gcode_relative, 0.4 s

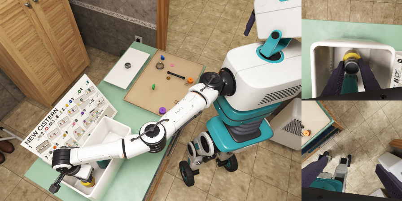R 335 -191 1179, 0 0 -100, 0 -100 0, 128. L -66 818 947, 0 0 -100, 53 85 0, 37. Base. Camera -344 604 1849, 53 -16 -83, -30 -96 0

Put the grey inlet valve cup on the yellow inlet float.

T2 G91 G1 X-0.3 Y-0.7 Z0.6 A0.1 B0.2 C-44.3 S27.1
